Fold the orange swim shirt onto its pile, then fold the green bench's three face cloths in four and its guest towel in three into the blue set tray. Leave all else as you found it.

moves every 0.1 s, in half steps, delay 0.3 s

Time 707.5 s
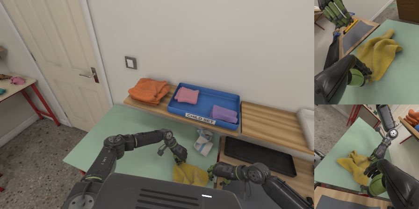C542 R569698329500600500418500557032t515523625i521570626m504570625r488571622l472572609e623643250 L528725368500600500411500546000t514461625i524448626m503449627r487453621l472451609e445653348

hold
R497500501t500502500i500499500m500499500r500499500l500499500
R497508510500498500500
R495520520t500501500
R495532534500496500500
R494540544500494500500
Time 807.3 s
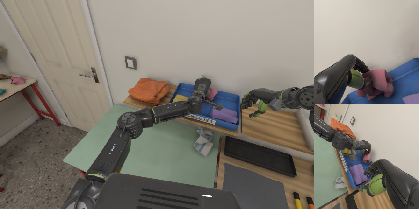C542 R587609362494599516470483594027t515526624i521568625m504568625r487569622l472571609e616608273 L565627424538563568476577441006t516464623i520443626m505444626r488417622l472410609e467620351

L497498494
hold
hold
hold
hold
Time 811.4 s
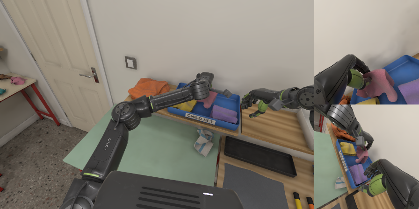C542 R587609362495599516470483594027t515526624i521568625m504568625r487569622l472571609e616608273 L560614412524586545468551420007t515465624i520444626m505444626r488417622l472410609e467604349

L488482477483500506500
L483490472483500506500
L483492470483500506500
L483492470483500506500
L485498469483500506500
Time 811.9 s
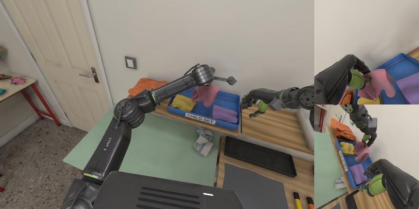C542 R587609362494599516470483594027t515526624i521568625m504568625r487569622l472571609e616608273 L558609407518593531465536413007t515466624i520444626m505445625r488417622l472410609e470598347

L485500469485500506500
L486502472488500505500
L486502476488500505500
L488502480491500504500
L493500484495500502500
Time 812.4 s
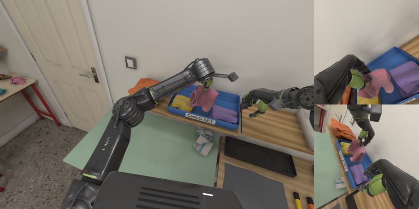C542 R587609362494599516470483594027t515526624i521568625m504568625r487569622l472571609e616608273 L554609399513598518463521409007t515467624i520445625m505445625r488417622l472410609e470596347

L493498492496500500500e501494498
L495498497497500501500
hold
hold
hold
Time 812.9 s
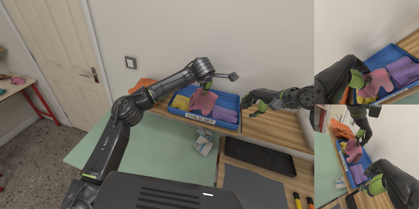C542 R587609362495599516470483594027t515526624i521568625m504568625r487569622l472571609e616608273 L553610396511599512463516409007t515467624i520445625m505445625r488417622l472410609e469595346

hold
L497500498
hold
hold
hold
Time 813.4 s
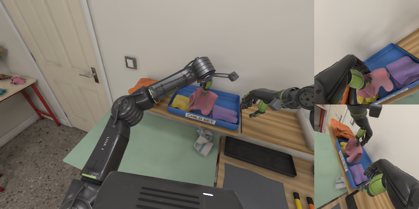C542 R587609362495599516470483594027t515526624i521568625m504568625r487569622l472571609e616608273 L553610396511599512463516409007t515467624i520445625m505445625r488417622l472410609e469595346

hold
hold
hold
hold
hold
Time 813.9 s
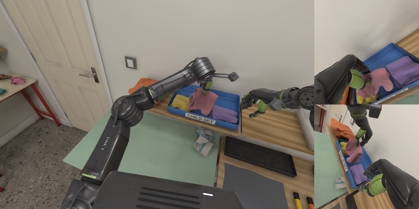C542 R587609362495599516470483594027t515526624i521568625m504568625r487569622l472571609e616608273 L553610396511599512463516409007t515467624i520445625m505445625r488417622l472410609e469595346

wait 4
L496502495
L495506493497500501500
L493510492495500502500
L494512490495500502500
L493516487494500503500
L493518487494500503500
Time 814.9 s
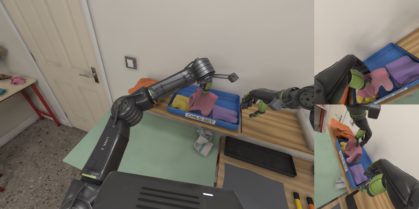C542 R587609362495599516470483594027t515526624i521568625m504568625r487569622l472571609e616608273 L552612395510599511463514408007t515467624i520445625m505445625r488417622l472410609e469596347

L495518493
L498520499497500501500
L501522503
L503520506
L503516511501500498500
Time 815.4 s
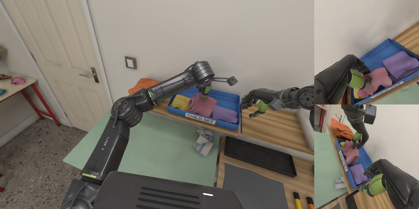C542 R587609362495599516470483594027t515526624i521568625m504568625r487569622l472571609e616608273 L552617393508599507462509408007t515467624i520445625m505446625r488417622l472410609e468599348

L503512515503500499500
L504510518503500499500
L506508517504500497500
L505508519504500497500
L504508518504500497500
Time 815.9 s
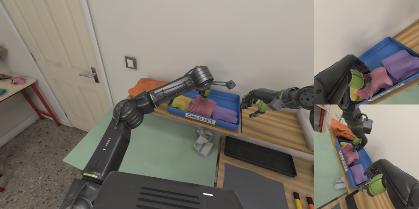C542 R587609362495599516470483594027t515526624i521568625m504568625r487569622l472571609e616608273 L554622397508599507462510408007t515467624i520445625m505446625r488417622l472410609e470601348

L504508518505500498500
L504508518505500498500
L505508519504500497500
L506510517504500497500
L505510516506500497500
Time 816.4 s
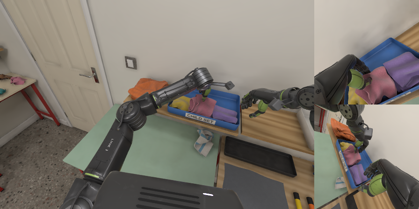C542 R587609362495599516470483594027t515526624i521568625m504568625r487569622l472571609e616608273 L556625402510599511462514408007t515467624i520445625m505445625r488417622l472410609e472603348

L504510518506500497500
L502508517505500498500
L502506513505500498500
L501504510
L501502507
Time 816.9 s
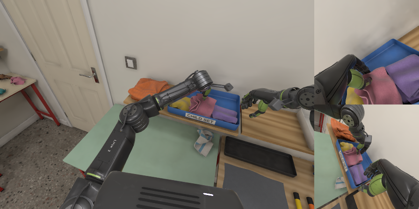C542 R587609362495599516470483594027t515526624i521568625m504568625r487569622l472571609e616608273 L558628408512598516463519409007t515466624i520445625m505445625r488417622l472410609e475606347

L499500502501500498500
hold
hold
hold
L497500501
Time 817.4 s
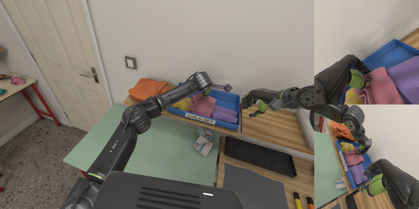C542 R587609362495599516470483594027t515526624i521568625m504568625r487569622l472571609e616608273 L559629410513598517463521410007t515466624i520445625m505445625r488417622l472410609e476607347

L498502503503500499500
L501506507
L500506509505500498500
L501508510505500498500
L500510512505500498500
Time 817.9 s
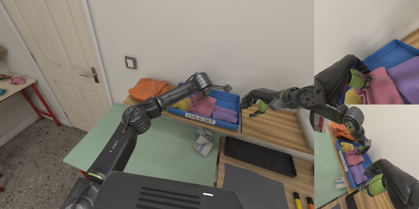C542 R587609362495599516470483594027t515526624i521568625m504568625r487569622l472571609e616608273 L560630412513597519463522410007t515466624i520445625m505445625r488417622l472410609e476607347

L502510513506500497500e510504499
L501508514506500497500
L502508513506500497500
L503510511506500497500
L502510513506498497500
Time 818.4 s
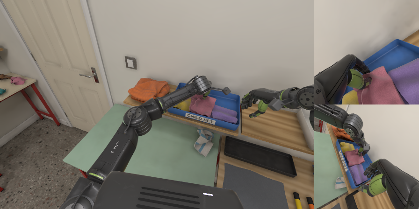C542 R587609362495599516470483594027t515526624i521568625m504568625r487569622l472571609e616608273 L562633416515596524463528411007t515466624i520445626m505445625r488417622l472410609e477609347

L500510512505500498500
L500512512505500498500
L500512512506500497500
L503512511506500497500
L502510513506500497500
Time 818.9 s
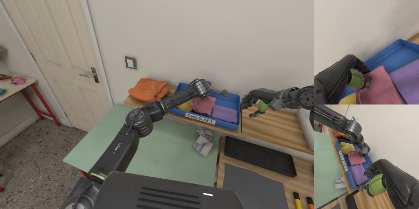C542 R587609362495599516470483594027t515526624i521568625m504568625r487569622l472571609e616608273 L563636419517594528464533413006t515466624i520444626m505445625r488417622l472410609e479611347

L501510510505500498500
L500508509505500498500
L499506506
L498504503503500499500
hold
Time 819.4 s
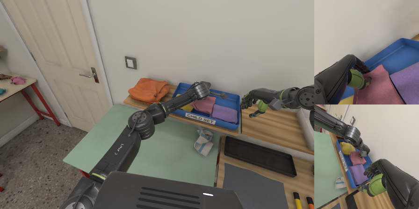C542 R587609362495599516470483594027t515526624i521568625m504568625r487569622l472571609e616608273 L565640423519592533465538415006t516466624i520444626m505445626r488417622l472410609e481614346

hold
L497498498
hold
hold
L497496501505500496500t500501500i501500499m499492500r500516500l500514502
L497494505510500494500t499513500i501483499m499483499r500512500l501517500
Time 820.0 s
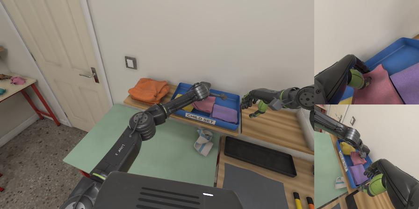C542 R587609362495599516470483594027t515526624i521568625m504568625r487569622l472571609e616608273 L565640424519592534465539415006t516466624i520444626m505445626r488417622l472410609e482615346

L499494506512498495500t499516500i501480498m499483498
L499494506510498494500t499515500i500482498m500489499l501507498
L499496502506500497500t500504500i500497500m500498500l499500499
Lt501498500i500504501m500502501
Lt501496500m500503501
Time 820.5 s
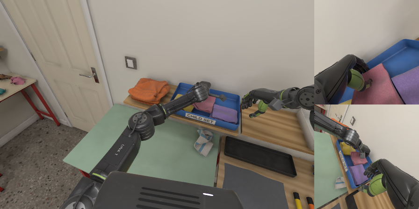C542 R587609362495599516470483594027t515526624i521568625m504568625r487569622l472571609e616608273 L566639426522589540467545417035t515478624i521427624m504428624r488429622l473428610e480616346

Li500503501
Lt500498500
L495496497
L494490494
L494482494498500499500
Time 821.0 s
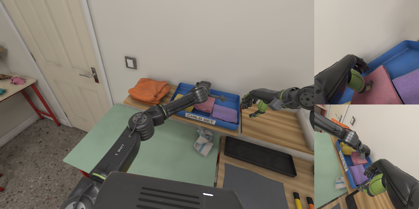C542 R587609362495599516470483594027t515526624i521568625m504568625r487569622l472571609e616608273 L566639426523588542467547418033t515477624i521429626m504429625r488429622l472427609e480616347

L492476493497502501500
L491472491496502503500
L491470488495500502500
L489472487495500502500
L486478483492500502500
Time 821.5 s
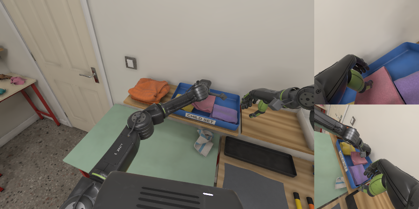C542 R587609362495599516470483594027t515526624i521568625m504568625r487569622l472571609e616608273 L565634425522589539466545417032t515476624i521429626m504430625r488429622l472427609e479614347

L485480482491500504500
L485482485494500503500
L488486489495500502500
hold
L496496495
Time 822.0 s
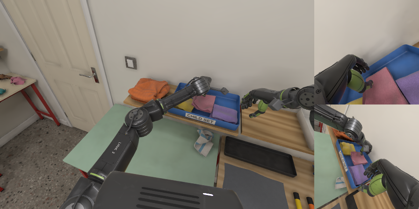C542 R587609362495599516470483594027t515526624i521568625m504568625r487569622l472571609e616608273 L562630421520592534465539415032t515476624i521429626m504430625r488429622l472427609e478610347

hold
hold
R494500494502502501500 L487494490503500499500e485490506
R494502490504506500500 L479490479506500501500e466492511
R493504484506508501500 L469486469509498500500
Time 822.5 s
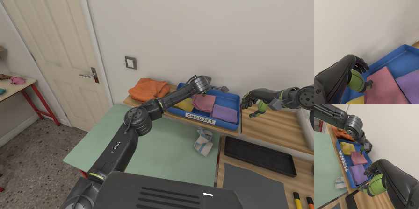C542 R587609362494598516470483594027t515526624i521568625m504568625r487569622l472571609e616608273 L562629421519592533465538414032t515476624i521429626m504430625r488429622l472427609e477609347

R490508481508510502500 L465484460509498500500
R491510479508512502500 L458480456511498501500
R492510477511514501500 L455480450513498501500
R489512478511514501500 L450488449512500500500
R488514477511512501500 L447496452510504499500e430502507
